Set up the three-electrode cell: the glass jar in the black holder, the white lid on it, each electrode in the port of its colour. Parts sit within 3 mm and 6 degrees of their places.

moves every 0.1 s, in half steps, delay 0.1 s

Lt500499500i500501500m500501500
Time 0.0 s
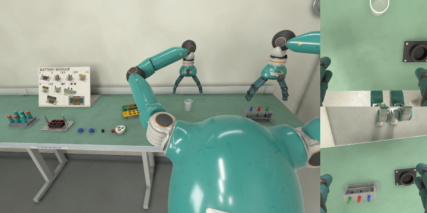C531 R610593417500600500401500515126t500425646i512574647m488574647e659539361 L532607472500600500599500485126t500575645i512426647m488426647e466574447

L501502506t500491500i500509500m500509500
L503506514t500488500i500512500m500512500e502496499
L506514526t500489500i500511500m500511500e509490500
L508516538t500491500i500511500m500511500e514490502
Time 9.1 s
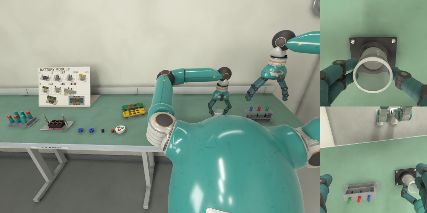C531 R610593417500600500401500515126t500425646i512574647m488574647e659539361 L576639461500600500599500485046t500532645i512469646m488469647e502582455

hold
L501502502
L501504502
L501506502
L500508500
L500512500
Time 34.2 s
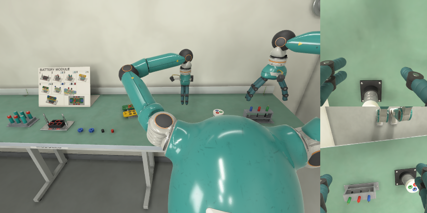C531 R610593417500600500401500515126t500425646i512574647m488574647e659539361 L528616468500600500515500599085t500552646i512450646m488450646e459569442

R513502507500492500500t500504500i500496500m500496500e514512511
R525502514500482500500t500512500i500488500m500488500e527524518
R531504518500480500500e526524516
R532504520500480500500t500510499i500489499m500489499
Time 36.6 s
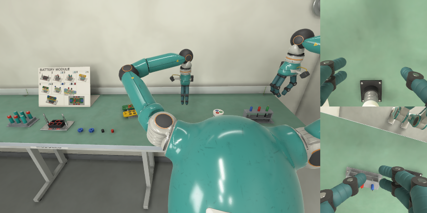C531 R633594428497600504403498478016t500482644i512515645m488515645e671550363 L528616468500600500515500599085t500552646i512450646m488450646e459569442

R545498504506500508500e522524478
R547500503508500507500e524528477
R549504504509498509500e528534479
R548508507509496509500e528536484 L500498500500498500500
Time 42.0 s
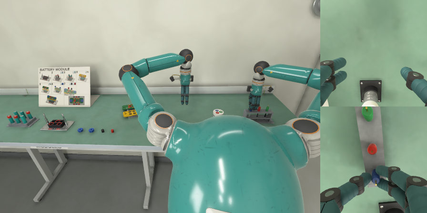C531 R626636467500600500484500401005t500488646i512511647m488511647e672579408 L528617468500600500514500599085t500552646i512450646m488450646e459569442

Rt500501499i500499499m500499499
Rt500504497i500497498m500496498
Rt500508496i500494497m500494497
Rt500511495i500493497m500492496
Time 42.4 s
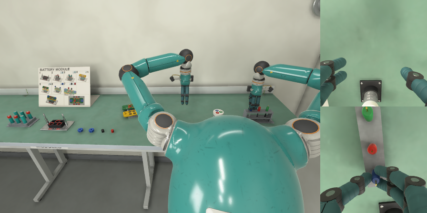C531 R626636467500600500484500401002t500490645i512509646m488510647e672579408 L528617468500600500514500599085t500552646i512450646m488450646e459569442

Rt500510496
Rm500491496
Rm500492497
Ri500493497
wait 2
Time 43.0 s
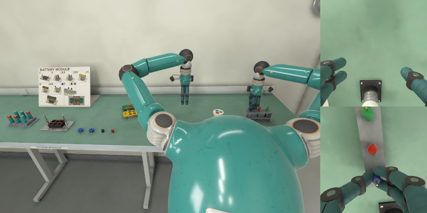C531 R626636467500600500484500401001t500491645i512508646m488509646e672579408 L528617468500600500514500599085t500552646i512450646m488450646e459569442

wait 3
R500496500
R500492500
R501486502
R501482502
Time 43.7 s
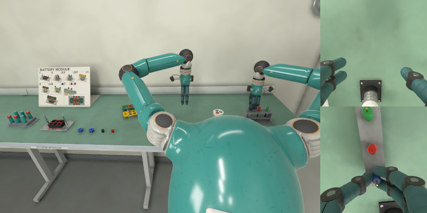C531 R626635467500600500484500401001t500491645i512508646m488509646e671578408 L528617468500600500514500599085t500552646i512450646m488450646e459569442

R500478500
R500474500
R500472500
R500472500
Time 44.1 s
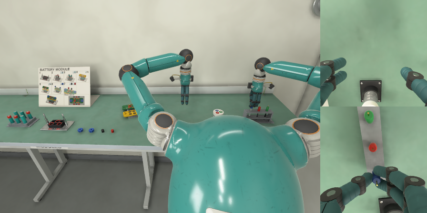C531 R626631468500600500484500401001t500491645i512508646m488509646e671577408 L528617468500600500514500599085t500552646i512450646m488450646e459569442

R498472501
R500472500
R500470500
R500472500
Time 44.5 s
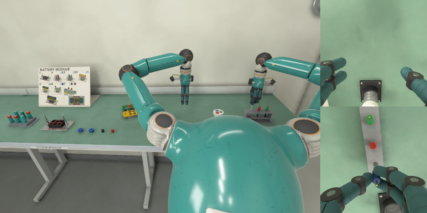C531 R626624468500600500484500401000t500491645i512508646m488509646e670574408 L528617468500600500514500599085t500552646i512450646m488450646e459569442

R500472500
R500472500e492484502
R500474500e493482499
R500480500
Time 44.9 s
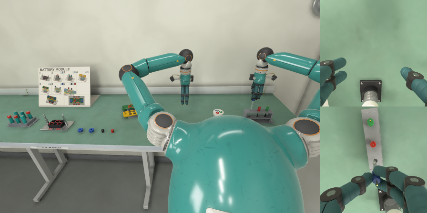C531 R626618468500600500484500401000t500491645i512508646m488509646e669571408 L528617468500600500514500599085t500552646i512450646m488450646e459569442

R500486500
R500490500
hold
hold
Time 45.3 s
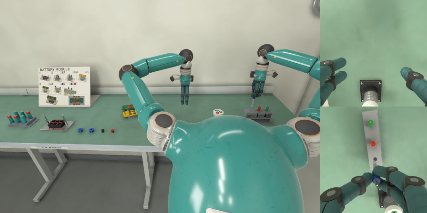C531 R626615468500600500484500401000t500491645i512508646m488509646e669571408 L528617468500600500514500599085t500552646i512450646m488450646e459569442

hold
R494496501
R487490500
R477484498
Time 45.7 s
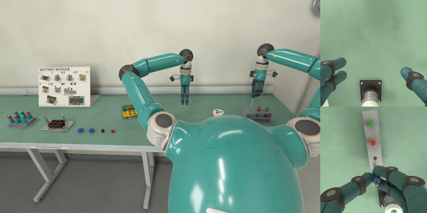C531 R625614468500600500484500401000t500491645i512508646m488509646e668570408 L528617468500600500514500599085t500552646i512450646m488450646e459569442

R468482498
R459484498
R452486497
R445488497
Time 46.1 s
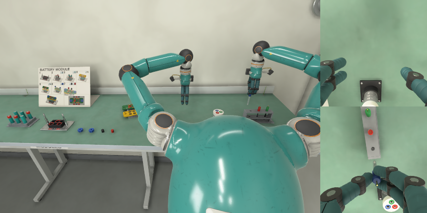C531 R617611467500600500484500401000t500491645i512508646m488509646e665569411 L528617468500600500514500599085t500552646i512450646m488450646e459569442

R441494498
R443498497498500501500
R443500497
R441500498
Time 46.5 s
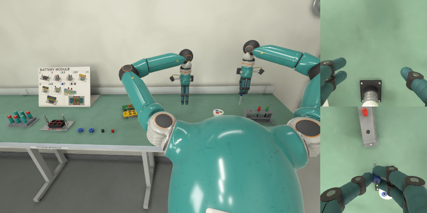C531 R605610467500600499484499401000t500491645i512508646m488509646e659567416 L528617468500600500514500599085t500552646i512450646m488450646e459569442

R439500499
R441500498498500501500
R442500500
R442500500e460488518
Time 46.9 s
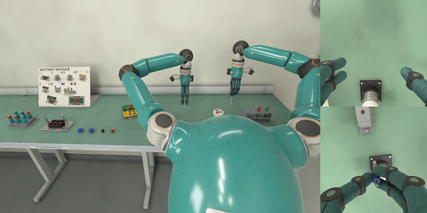C531 R591610466500600498484498401000t500491645i512508646m488509646e649566422 L528617468500600500514500599085t500552646i512450646m488450646e459569442

R443500497
R443500497
R445502497498500501500
R458506497
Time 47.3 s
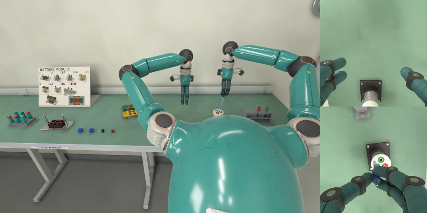C531 R578610466500600498484498401000t500491645i512508646m488509646e640564426 L528617468500600500514500599085t500552646i512450646m488450646e459569442

R474512497
R488516499
R496518502
R501512502
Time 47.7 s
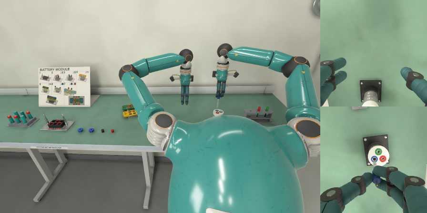C531 R575612465499600498484498401000t500491645i512508646m488509646e638565427 L528617468500600500514500599085t500552646i512450646m488450646e459569442

hold
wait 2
R499502498
hold
R500504500
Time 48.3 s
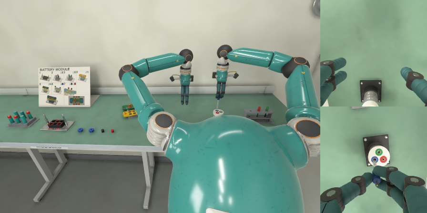C531 R575614465499600498485498401000t500491645i512508646m488509646e638566427 L528617468500600500514500599085t500552646i512450646m488450646e459569442

R500506500
R502510499
R501512497
R499510498
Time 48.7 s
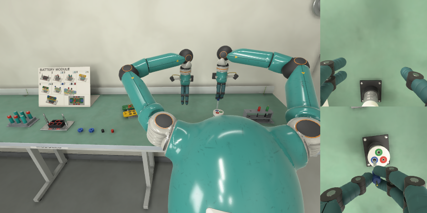C531 R575615465499600498485498401000t500491645i512508646m488509646e639566427 L528617468500600500514500599085t500552646i512450646m488450646e459569442

R500508500
hold
R502504499
hold
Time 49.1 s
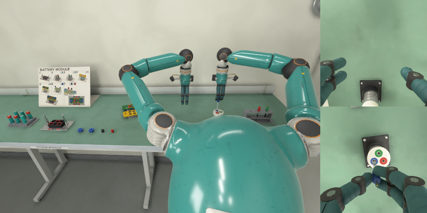C531 R575617465499600498485498401000t500491645i512508646m488509646e639567428 L528617468500600500514500599085t500552646i512450646m488450646e459569442

hold
hold
R501500502
hold
R501502502
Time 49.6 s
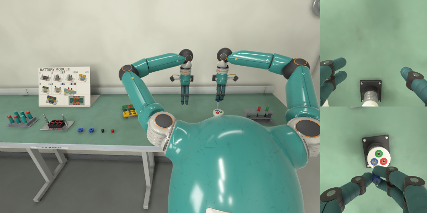C531 R575617465499600498484498401000t500491645i512508646m488509646e639567428 L528617468500600500514500599085t500552646i512450646m488450646e459569442

R500504500
R500506500
R499506498
R500506500
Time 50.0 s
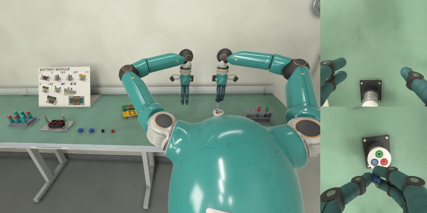C531 R575618465499600498485498401000t500491645i512508646m488509646e639568428 L528617468500600500514500599085t500552646i512450646m488450646e459569442

R500508500
R500510500
R500508500
R500504500
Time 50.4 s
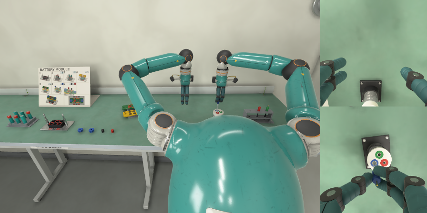C531 R575620465499600498485498401000t500491645i512508646m488509646e639568428 L528617468500600500514500599085t500552646i512450646m488450646e459569442

hold
hold
R500504500
R500508500
R500510500
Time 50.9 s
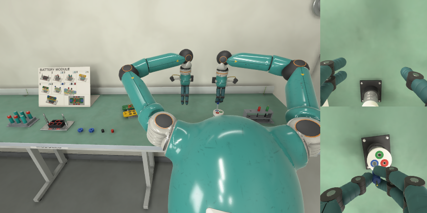C531 R575621465499600498485498401000t500491645i512508646m488509646e639569428 L528617468500600500514500599085t500552646i512450646m488450646e459569442

R500512500
R502518499
R502522499
R500522500
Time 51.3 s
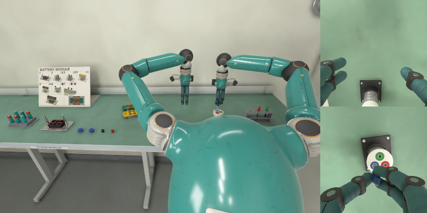C531 R575624465499600498484498401000t500491645i512508646m488509646e640570428 L528617468500600500514500599085t500552646i512450646m488450646e459569442

R501522502
R499522503
R498522501
R500520500
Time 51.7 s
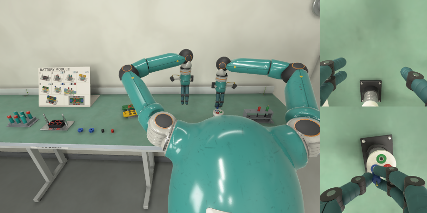C531 R575629465499600498484498401000t500491645i512508646m488509646e640573429 L528617468500600500514500599085t500552646i512450646m488450646e459569442

R501516502i500494498
R501512502
R500508500
hold
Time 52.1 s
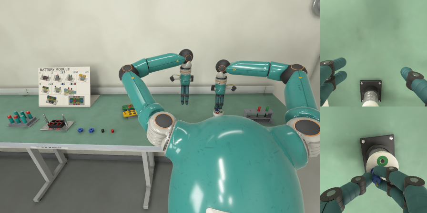C531 R575632465499600498485498401000t500491645i512508646m488509646e641574430 L528617468500600500514500599085t500552646i512450646m488450646e459569442

R500502500
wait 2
Rt500507497i500496498m500494497
Rt500502499i500499499m500498499
Rt500499500i500501500m500501500
Rt500498500i500502500m500502500
Rt500497500i500503500m500503500
Rt500496500i500505500m500505500
Rt500494500i500507500m500506500
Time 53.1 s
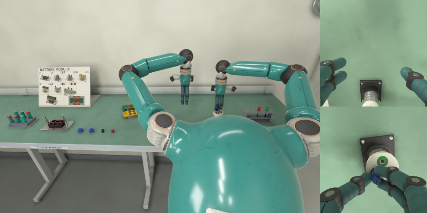C531 R575632465499600498484498401005t500488645i512510646m488512646e641574430 L528617468500600500514500599085t500552646i512450646m488450646e459569442

Ri500508501m500506500
Ri500504500m500502500
hold
Ri500499500m500499500
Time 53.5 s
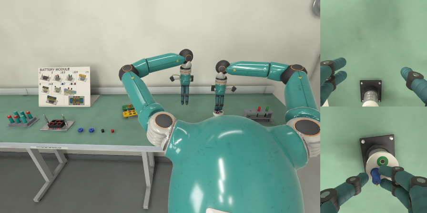C531 R575632465499600498485498401016t500483645i512517646m488517646e641574430 L528617468500600500514500599085t500552646i512450646m488450646e459569442

R500498500
hold
R500496500
R500496500
R500490500
R500482500
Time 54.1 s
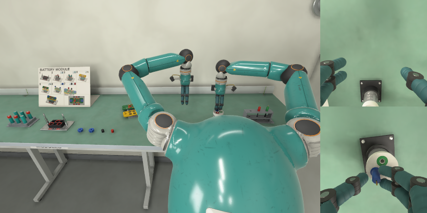C531 R575632465499600498485498401015t500483645i512516646m488516646e641574430 L528617468500600500514500599085t500552646i512450646m488450646e459569442

R500476500
R500472500
R499466498
R499462498
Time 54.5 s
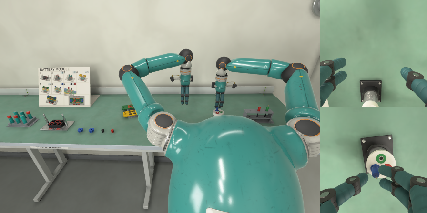C531 R575626465499600498485498401015t500483645i512516646m488516646e640571429 L528617468500600500514500599085t500552646i512450646m488450646e459569442

R499474498
hold
hold
hold
R510496502
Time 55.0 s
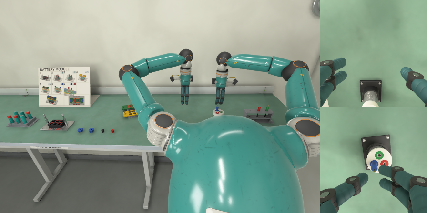C531 R575622465499600498485498401015t500483645i512516646m488516646e640570428 L528617468500600500514500599085t500552646i512450646m488450646e459569442

R521490501502500499500
R532486502
R543484501504500498500e530488480
R557488503e541492475
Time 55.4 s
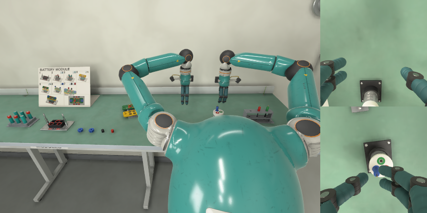C531 R580620465500600499484499401015t500483645i512516646m488516646e642569427 L528617468500600500514500599085t500552646i512450646m488450646e459569442

R568494502e548498471
R576502500
R576500500
R573502499
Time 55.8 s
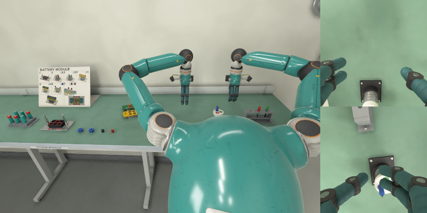C531 R597618466500600500484500401015t500483645i512516646m488516646e655569419 L528617468500600500514500599085t500552646i512450646m488450646e459569442

R573504499
R576504500
R576502500
R576502500
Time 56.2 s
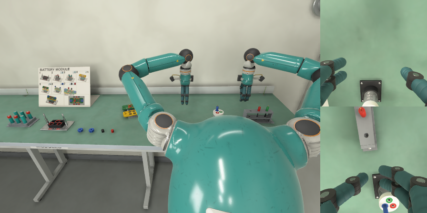C531 R611619466500600500484500401015t500483645i512516646m488516646e662571414 L528617468500600500514500599085t500552646i512450646m488450646e459569442

R576502500
R577504502
R577504502e529504465
R576504500e526502467
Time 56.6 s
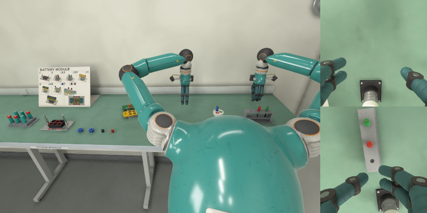C531 R627620466500600500484500401015t500483645i512516646m488516646e670573407 L528617468500600500514500599085t500552646i512450646m488450646e459569442

R573502499e524504468
R573506499e522504469
R569512499e521510474
R548522498e515510481
